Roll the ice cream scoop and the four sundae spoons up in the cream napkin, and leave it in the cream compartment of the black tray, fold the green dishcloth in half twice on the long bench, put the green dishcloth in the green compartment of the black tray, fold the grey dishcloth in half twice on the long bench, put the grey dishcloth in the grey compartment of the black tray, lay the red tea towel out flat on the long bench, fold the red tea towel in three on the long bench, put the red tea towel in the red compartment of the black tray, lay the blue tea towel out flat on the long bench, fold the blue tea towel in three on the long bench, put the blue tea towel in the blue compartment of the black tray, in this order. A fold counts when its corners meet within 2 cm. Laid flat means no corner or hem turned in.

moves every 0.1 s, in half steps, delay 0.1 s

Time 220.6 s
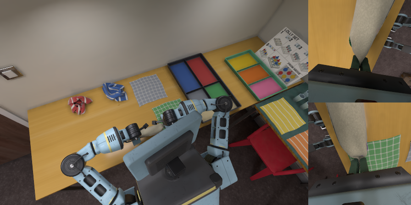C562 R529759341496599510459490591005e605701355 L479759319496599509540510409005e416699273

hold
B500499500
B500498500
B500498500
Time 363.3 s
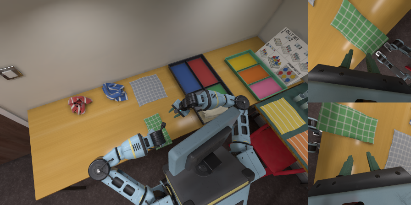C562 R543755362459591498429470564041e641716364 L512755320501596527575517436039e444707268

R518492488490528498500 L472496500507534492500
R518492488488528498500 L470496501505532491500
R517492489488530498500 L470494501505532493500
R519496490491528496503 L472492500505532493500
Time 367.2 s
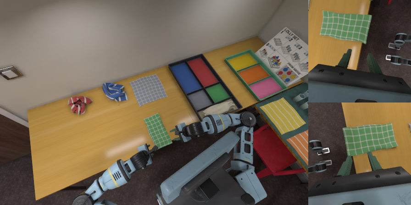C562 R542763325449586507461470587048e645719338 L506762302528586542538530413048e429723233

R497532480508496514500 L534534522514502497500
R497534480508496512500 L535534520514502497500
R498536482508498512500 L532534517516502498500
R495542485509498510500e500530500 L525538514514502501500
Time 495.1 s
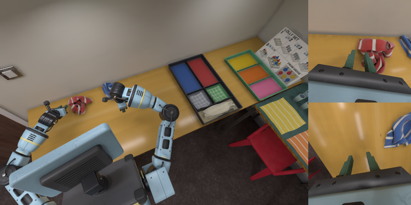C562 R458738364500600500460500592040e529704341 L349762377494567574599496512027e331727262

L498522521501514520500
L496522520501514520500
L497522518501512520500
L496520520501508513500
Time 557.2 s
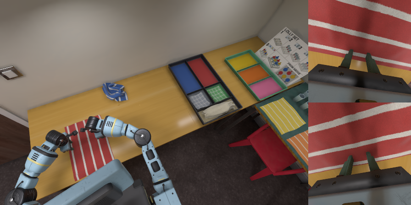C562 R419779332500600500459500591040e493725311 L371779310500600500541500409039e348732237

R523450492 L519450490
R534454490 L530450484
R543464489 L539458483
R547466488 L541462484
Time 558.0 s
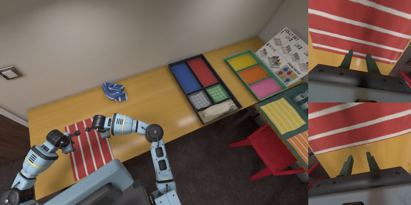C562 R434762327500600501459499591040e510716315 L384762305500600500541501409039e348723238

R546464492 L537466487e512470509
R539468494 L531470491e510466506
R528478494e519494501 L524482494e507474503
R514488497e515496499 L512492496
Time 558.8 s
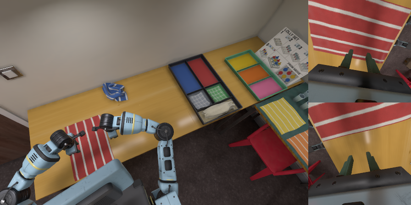C562 R446753325500600501459499591040e521712316 L394753301500600500541501409039e351713239

B497504500
B491512500
B484520500
R496496494500500500500 L498498495500500500500 B479527500
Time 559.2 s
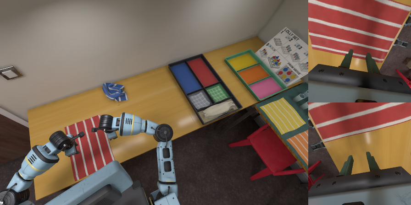C562 R444754322500600500459500591040e520712314 L392753299500600500541500409039e350713237

B477530500
R500500500 B477531499
B478528499
B481524500
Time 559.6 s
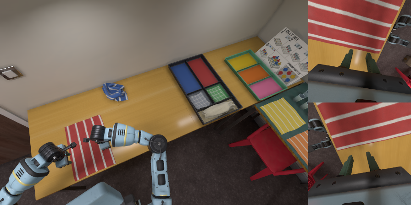C562 R436753307500600500459500591040e513712300 L384753284500600500541500409039e342713223

B486517500
B492509500
hold
hold
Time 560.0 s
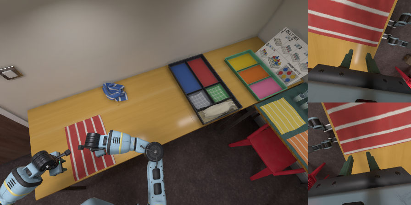C562 R433753299500600500459500591040e508712290 L380753276500600500541500409039e338713214

hold
hold
hold
hold
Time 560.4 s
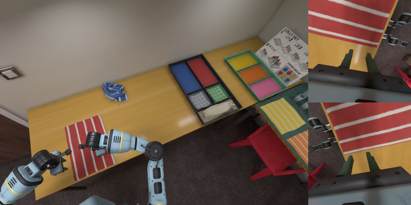C562 R433753300500600500459500591040e508712291 L381753277500600500541500409039e338713214

hold
R501508496 L503510497500500500504
R505520491500500500505 L507520492
R511532487 L511532487
R517540483 L513540484
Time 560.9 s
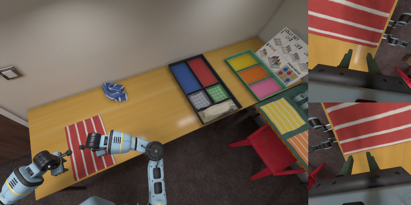C562 R433755299500600500459500591042e509713291 L381755276500600500540500409043e338714214

R518544481 L514544480
R517546483 L514544480
R515546484 L516546481
R512548485 L515548482
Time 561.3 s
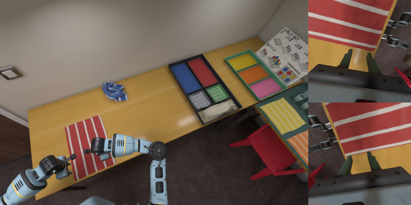C562 R437764296500600500459500591045e514718292 L384764272500600500541500409043e336719213

R509550488 L511550489
R507554492 L503548493
R503544497 L500540496
R500532500 L499530497
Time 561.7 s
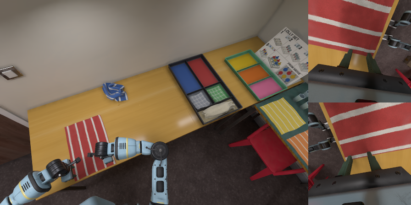C562 R439775293500600500459500591045e516723292 L387775269500600500541500409043e335724212

R500516500 L500516500
hold
R500502500500500500497
R500502500500500500496
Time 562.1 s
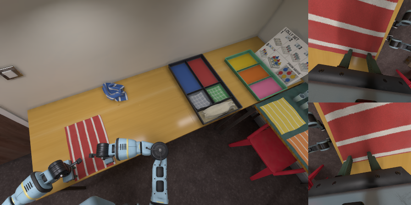C562 R439780293500600500459500591045e517726292 L387779269500600500541500409043e334727212

hold
R500500500500500500503
hold
hold
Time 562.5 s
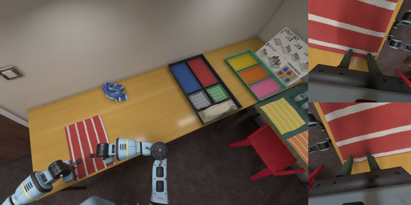C562 R439780293500600500459500591044e517726292 L387779269500600500541500409043e334727212

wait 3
R500502500
L500502500
R500504500 L500504500
L501506498
R501504496 L501504496
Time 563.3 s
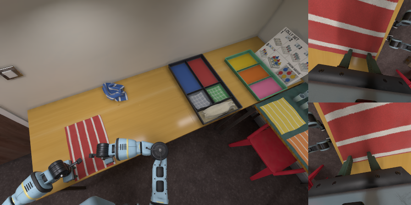C562 R439780293500600500459500591044e517726292 L387779269500600500541500409043e334727212

R503504493 L503504493
R505502487 L504504489
R506504485 L506504485
R508504484 L507504483
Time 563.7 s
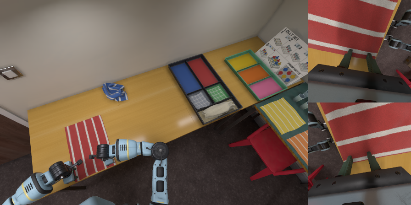C562 R440780291500600500459500591044e517726292 L387780267500600500541501409043e334727211

R509504482 L508504484
R508504484 L508504484
R507502483 L507504483
R506504485 L506504485
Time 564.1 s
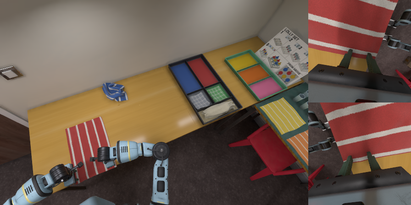C562 R442780288500600500459500591044e519726292 L389780264500600500540501409043e333727211

R504504489 L504504489
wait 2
L501504498
hold
R502502501500500500504 L500502500500500500505
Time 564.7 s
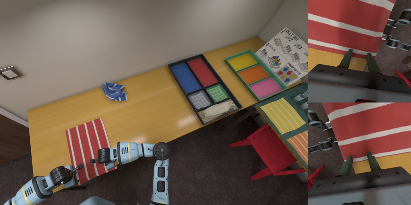C562 R442780286500600500459500591044e519726292 L390780262500600500540500409043e333728210

R503494499502498501500 L500494500502500501500
R503484499506498502509 L502484501506500502506
R505476493512500507500 L504474495513500505500
R508474486518500509500 L510472487518500509500
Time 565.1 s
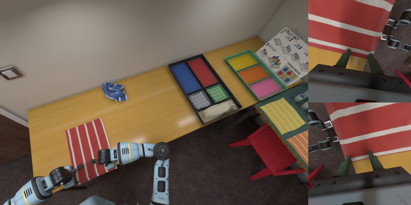C562 R443777286498600503459496591053e520725292 L390778262498600503540504409053e332727210

R510482474522500511500 L514480475522498511500
R512494468524500511500 L516494470524498509500
R512508470526500510500 L513510473525500512500
R509518478526500510500 L511520478525500512500
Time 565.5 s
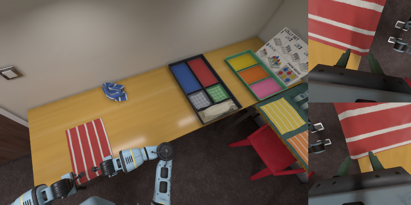C562 R445775280490597520460478589053e524723291 L393775256491597520540522411053e331724207

R505530487522500511500 L508530486522500511500
R503536497522500511504 L501536496522500511500
R498530512524500511500 L494530510524500511500
R492518521525500512500e494508500 L489518522526500510505
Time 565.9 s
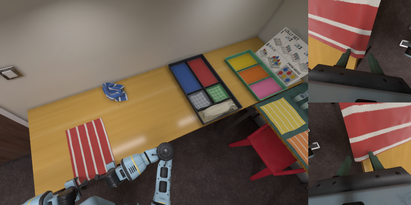C562 R446781278482591537462459583057e525726291 L394781254482591537537541417053e331727208

R489508522522500509500e496504500 L489508524522502509500e500504500
R493502519517500507496e496504500 L491500518517502507500e501496498
R496496509 L496494511509500504494
R500490500502500501496 L499492502
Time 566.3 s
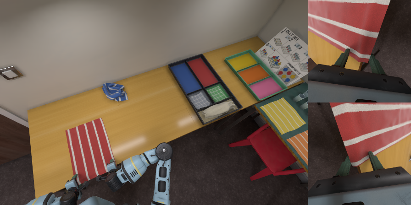C562 R444783282477584550466445576053e524727291 L392783259478583550534555424058e331728208

R501482498 L498484499500500500496
R501478498500500500495 L500482496500500500492
R499478497 L500478496
R500480496 L501478498
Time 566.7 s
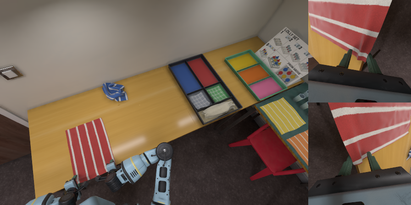C562 R444778282477583550466445576044e524726291 L392779258477583551534556424044e331727207

R499484497 L501482498
R500488500 L501488498
R500494500 L501494498
R500498500500500500503 L500498500500500500503
